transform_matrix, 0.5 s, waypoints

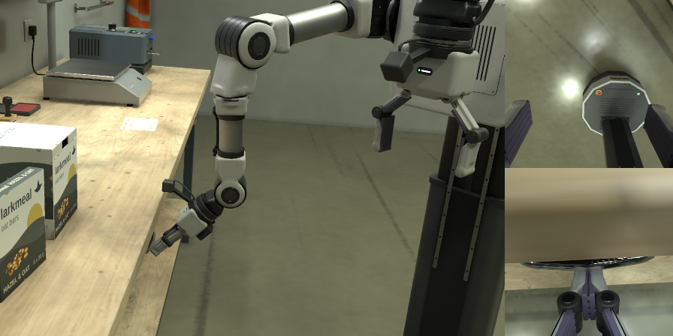R 555 -409 38, 49 -51 -71, -72 -69 1, 0. L 680 249 447, 0 0 -100, 0 -100 0, 96. Camera 1315 579 650, -69 -65 -31, -70 71 8
right matrix: 0.497 -0.719 0.485 0.555 -0.508 -0.695 -0.509 -0.409 0.703 0.007 -0.711 0.038; gripper: 0.000
left matrix: 1.000 0.000 -0.002 0.680 0.000 -1.000 0.000 0.249 -0.002 0.000 -1.000 0.447; gripper: 0.096

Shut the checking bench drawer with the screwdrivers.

right matrix: 0.497 -0.720 0.485 0.537 -0.515 -0.694 -0.503 -0.389 0.699 0.000 -0.716 0.046; gripper: 0.042
left matrix: 1.000 0.000 -0.001 0.680 0.000 -1.000 0.000 0.247 -0.001 0.000 -1.000 0.448
